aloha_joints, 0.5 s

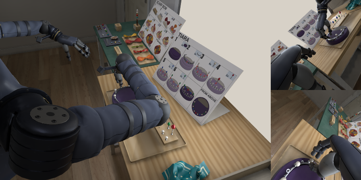R joints 63 10 -79 74 54 -51 8, 586 92 82, 7 -3 -100, 56 83 2, 16, tips 15 32 124, 24 63 125, 6 63 125, -10 42 63, -22 40 58. L joints 58 69 -72 75 142 -57 -86, 547 366 145, 15 -31 -94, -41 84 -35, 96, tips 15 12 123, 21 -106 124, 4 -106 125, -13 -107 122, -28 -104 102. Torso joints 773. Base. Camera 7 -477 738, 59 47 -66, 63 -78 1
[1.013, 1.204, -1.253, 1.302, 2.484, -0.993, -1.499, 1.00, 0.015, 0.012, 0.123, 0.021, -0.106, 0.124, 0.004, -0.106, 0.125, -0.013, -0.107, 0.122, -0.028, -0.104, 0.102, 1.105, 0.175, -1.377, 1.293, 0.948, -0.889, 0.137, 0.17, 0.015, 0.032, 0.124, 0.024, 0.063, 0.125, 0.006, 0.063, 0.125, -0.010, 0.042, 0.063, -0.022, 0.040, 0.058, 0.773, 0.000, 0.000, 0.000]

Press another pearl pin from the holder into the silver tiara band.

[1.013, 1.203, -1.252, 1.300, 2.484, -0.994, -1.500, 1.00, 0.015, 0.012, 0.123, 0.021, -0.106, 0.124, 0.004, -0.106, 0.125, -0.013, -0.107, 0.122, -0.028, -0.104, 0.102, 1.060, 0.240, -1.397, 1.448, 0.908, -0.899, 0.154, 0.17, 0.015, 0.032, 0.124, 0.024, 0.062, 0.125, 0.006, 0.063, 0.126, -0.010, 0.041, 0.065, -0.021, 0.039, 0.059, 0.773, 0.000, 0.000, 0.000]
